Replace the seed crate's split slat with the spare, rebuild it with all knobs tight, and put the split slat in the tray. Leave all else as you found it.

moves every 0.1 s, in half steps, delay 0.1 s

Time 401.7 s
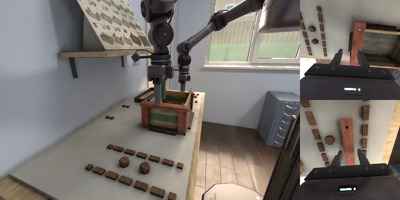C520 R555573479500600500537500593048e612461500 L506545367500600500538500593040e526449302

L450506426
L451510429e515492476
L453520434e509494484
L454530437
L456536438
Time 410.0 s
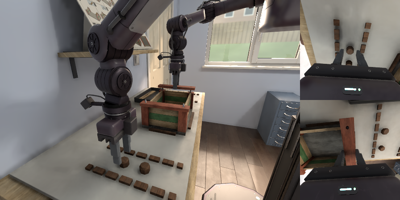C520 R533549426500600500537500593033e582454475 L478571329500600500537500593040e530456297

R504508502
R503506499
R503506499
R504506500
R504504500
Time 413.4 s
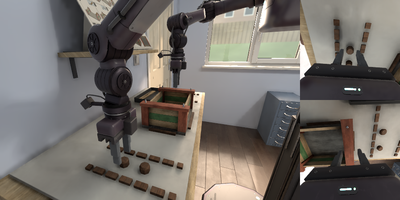C520 R534546427500600500533500594048e583453477 L478571329500600500537500593040e530456297

R524498533500468500500
R526500534500464500500
R526502534500464500500
R528502535500464500500e518484524
R528500535500464500500
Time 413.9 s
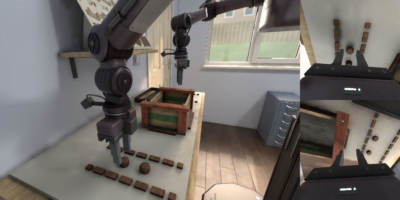C520 R539546436500600500502500600040e589450484 L478571329500600500537500593040e530456297

R526500534500464500500
R527502532500466500500
R525506531500466500500
R524512529500464500500
R523518526500464500500
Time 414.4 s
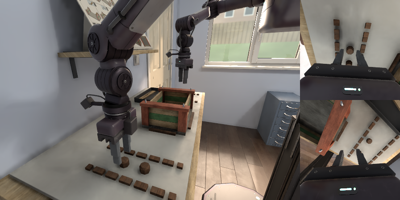C520 R546547445500600500469500595040e595447491 L478571329500600500537500593040e530457297

R521520525500466500500
R524522524500464500500e513496510
R522522523499464502500e510494507
R522522523499464502500
R523524522500466500500
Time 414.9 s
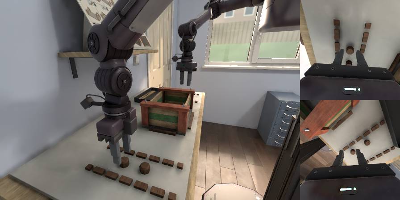C520 R551552452500600500438500578040e600446495 L478571329500600500537500593040e530456298

R523524522500466500500
R520520523500464500500
R520520524500464500500
R520522524500466500500
R518528519499472502500
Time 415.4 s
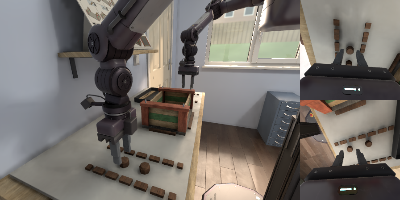C520 R557559458500600500415501553040e603446497 L478571329500600500537500593040e530456298

R514532513502478501500
R509536509502488501500e503532499
R505540503500496500500
R504540502
R502536501
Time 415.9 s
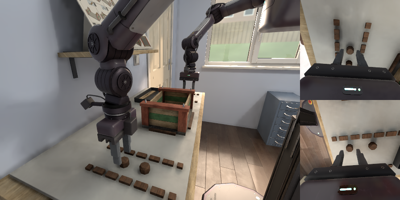C520 R559569461500600500407500538040e604452497 L478571329500600500537500593040e530457297

R504528500
R503518499
hold
hold
hold
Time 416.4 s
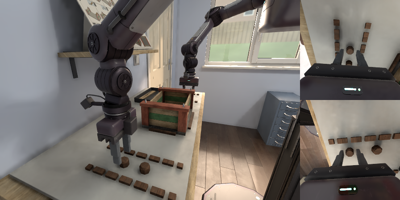C520 R559576461500600500407500538040e603456496 L478571329500600500537500593040e530456297

R505504503
R507508503
R507508503
R504506502
hold
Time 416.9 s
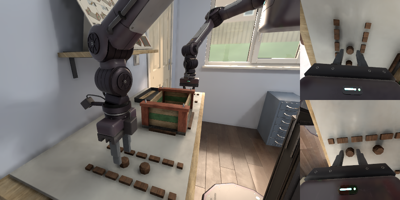C520 R560577461500600500407500538040e603457496 L478571329500600500537500593040e530456297

hold
R504500502500500500460
hold
hold
hold
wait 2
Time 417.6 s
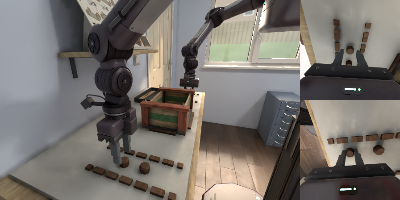C520 R560578461500600500407500538026e603458496 L478571329500600500537500593040e530456297

hold
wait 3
R502488501
R502478501
R503464499499498502500
R502454496499494502500
